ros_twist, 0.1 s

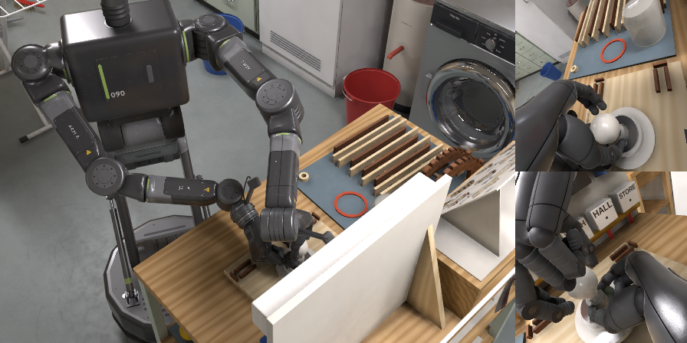R 533 294 917, 38 81 -45, 90 -43 0, 12, tips 15 29 124, 16 66 125, 7 45 63, -10 43 56, -22 42 50. L 538 303 963, 0 0 -100, 80 -59 0, 54, tips 15 -12 125, 23 -81 126, 7 -82 125, -10 -40 66, -22 -39 59. Base. Camera 1331 5 2107, -67 17 -72, 27 96 -2

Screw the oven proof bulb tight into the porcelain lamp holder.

right_twist: {linear: {x: 0.000, y: 0.000, z: 0.000}, angular: {x: 0.00, y: 0.00, z: 0.00}}
right_gripper: {position: 0.000}
right_thumb: {thumb_x: 0.000, thumb_y: 0.000, thumb_z: 0.000}
right_index: {index_x: 0.000, index_y: 0.000, index_z: 0.000}
right_middle: {middle_x: 0.000, middle_y: 0.000, middle_z: 0.000}
right_ring: {ring_x: 0.000, ring_y: 0.000, ring_z: 0.000}
right_little: {little_x: 0.000, little_y: 0.000, little_z: 0.000}
left_twist: {linear: {x: 0.000, y: 0.000, z: 0.000}, angular: {x: 0.00, y: 0.00, z: 0.00}}
left_gripper: {position: 0.046}
left_thumb: {thumb_x: 0.000, thumb_y: -0.020, thumb_z: 0.000}
left_index: {index_x: 0.000, index_y: 0.020, index_z: 0.000}
left_middle: {middle_x: 0.000, middle_y: 0.020, middle_z: 0.000}
left_ring: {ring_x: 0.000, ring_y: 0.000, ring_z: 0.000}
left_little: {little_x: 0.000, little_y: 0.000, little_z: 0.000}
cmd_vel: {linear: {x: 0.000, y: 0.000}, angular: {z: 0.00}}
